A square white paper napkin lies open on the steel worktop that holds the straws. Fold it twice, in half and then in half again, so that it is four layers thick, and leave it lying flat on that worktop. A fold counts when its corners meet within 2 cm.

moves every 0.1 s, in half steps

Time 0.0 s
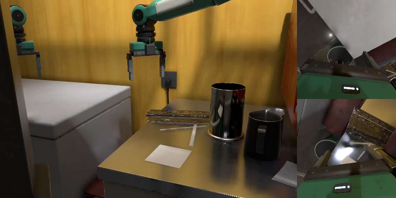C516 R499547479500600500593500538110e569468424 L381545486499600499592501539110e327481411

R500498496 L500498496
R500500496
R501508492502506498500
R507520483502514498500e500502498 L498498498
R512536471504520496500e504496496
R519548460506528496500e507492491
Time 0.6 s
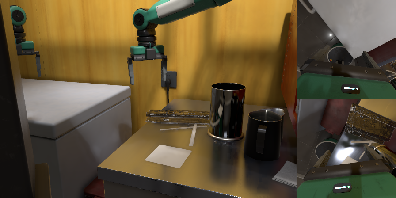C516 R500551477502600501595498530110e570468423 L381545486499600499592501538110e327481411

R524558448506534496500e509490489
R527562436506538496500e509492487
R528566426506540498500e511490485
R530566415506542500500e511486487
R529560407504542502500e511484487
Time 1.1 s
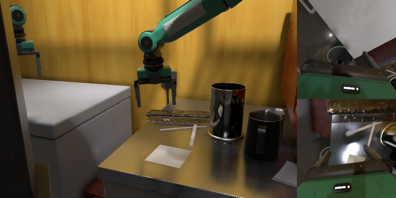C516 R507569459506600505600495494110e573464420 L381545486499600499592501538110e327481411

R528552401500540504500e511484487
R526544402498536506500e511482489
R523536406498532506500e509484491
R519526414496530506500e506486496
R516518427496524504500e506488496
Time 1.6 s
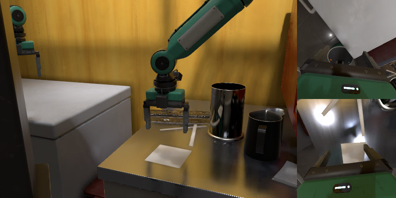C516 R513580434502600502593499462110e576459417 L381545486499600499592501538110e327481411

R512510445496516502500
R505504465496510502500
R501500486
hold
hold
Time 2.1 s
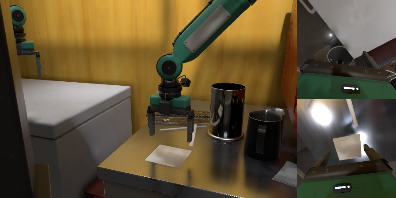C516 R515582427500600500589500455110e577458416 L381545486499600499592501538110e328481411

hold
hold
R498496494
hold
hold
hold
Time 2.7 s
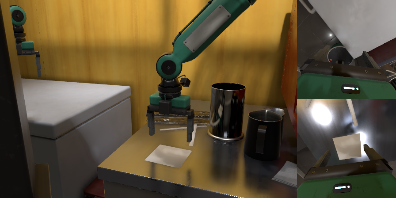C516 R515581426500600500589500455110e577458416 L381545486499600499592501538110e327481411

R494512476502500500460
R489528457502500500460
R491534465500500500460
R497532486500500500460
R500524498
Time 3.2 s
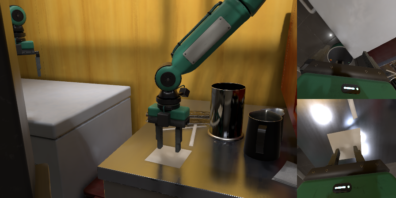C516 R513589421500600500589500455044e576465413 L381545486499600499592501539110e327481411

R498514498
hold
hold
hold
R500502498
R502506498
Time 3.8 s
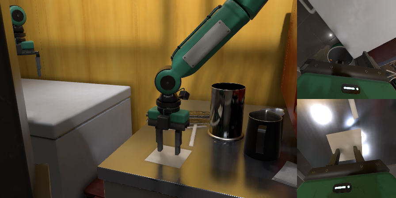C516 R513591421500600500589500455044e575467412 L381545486499600499592501538110e328481411

R500512498
R500518498
R500520498
R500516498
R502518498
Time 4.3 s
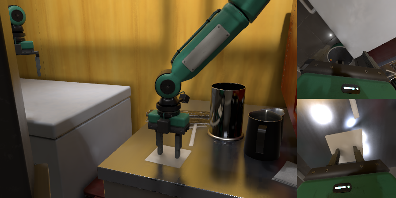C516 R513593421500600500589500455044e574469411 L381545486500600499592501538110e328481411

hold
hold
R502510498
R502504498500500500496
hold
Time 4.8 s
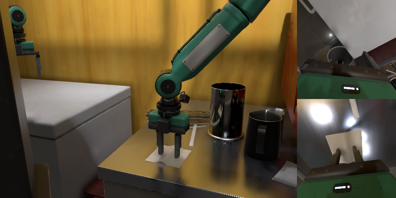C516 R514593421499600500589501455041e575469411 L381545486499600499592501538110e328481411

R500504498500500498496
hold
R500504496500500500496
hold
hold
hold
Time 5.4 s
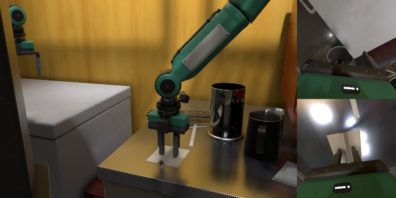C516 R513593421499600500589500455033e575469412 L381545486499600499592501539110e328481411

R502496496
R502490496500502498540
R500484498500502498540
R498480498500500500540
R498486498500498500540
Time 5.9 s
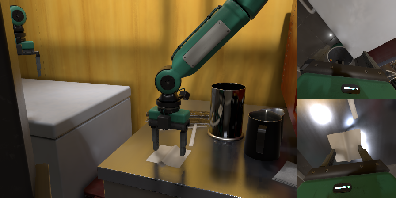C516 R514590421500600500589500454085e575467412 L381545486499600499592501539110e328481411

R498494496502500500536
R500498498
R500498498500500500500
hold
hold
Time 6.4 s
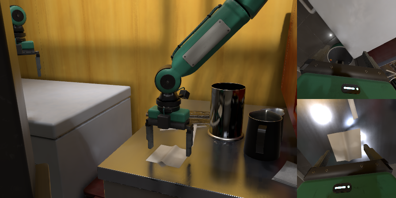C516 R514590421500600500589500454110e575466412 L381545486499600499592501538110e328481411

R500508498
R502516498
R502516498
R500512498
R500506498
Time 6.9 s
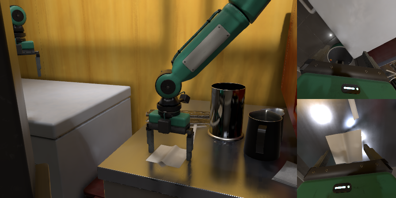C516 R514593421500600500589500454110e575469411 L381545486499600499592501538110e328481411

R500502498
R500502498500500500492
hold
L500498498
R500502498500500498492
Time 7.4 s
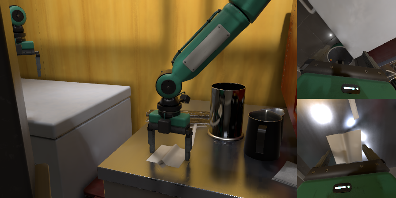C516 R514593421499600500589501454094e575469411 L381545486499600499592501538110e328481411

hold
R500502496500500498492
hold
R502502496500500500492
hold
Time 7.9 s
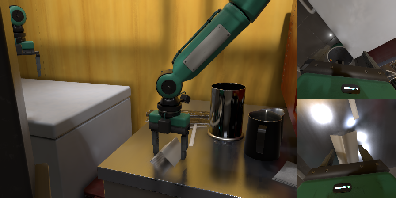C516 R514593421499600500589501454077e575469411 L381545486499600499592501538110e328481411

R500502498500500498497
hold
hold
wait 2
R500502498500500498492
hold
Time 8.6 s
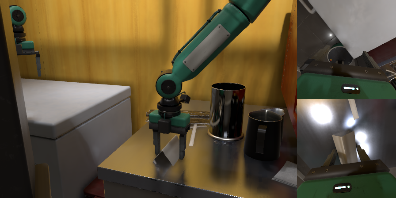C516 R514593421500600500589500454066e575469411 L381545486499600499592501538110e328481411

R500502498500500498492
hold
R502502496500500500492
hold
hold
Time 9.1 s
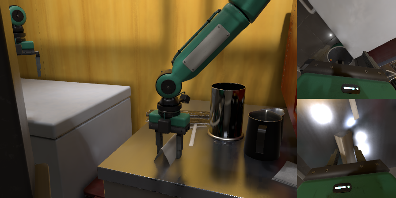C516 R514593421499600500589501454050e575469411 L381545486499600499592501539110e328481411

hold
hold
R500502496500500498492
hold
R500502496500498500492
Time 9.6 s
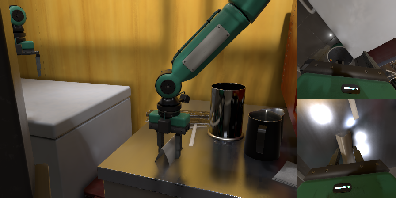C516 R514593421500600500589500454042e575469411 L381545486499600499592501538110e328481411

hold
R502502496500500498492
hold
R500502496500500500492
hold
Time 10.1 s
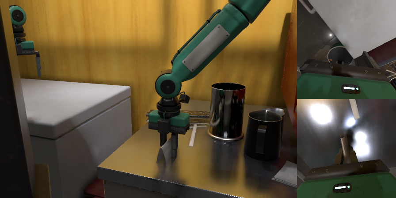C516 R514593421499600500589500455019e575469411 L381545486499600499592501539110e328481411

R502502496500500498492
hold
R500502498500500500495
hold
R502502496500500498497
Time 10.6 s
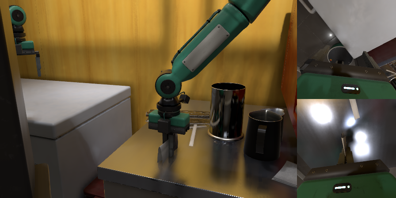C516 R514593421499600500589500455003e575469411 L381545486499600499592501538110e328481411

hold
R500502498
hold
hold
hold
R500502498502500500540
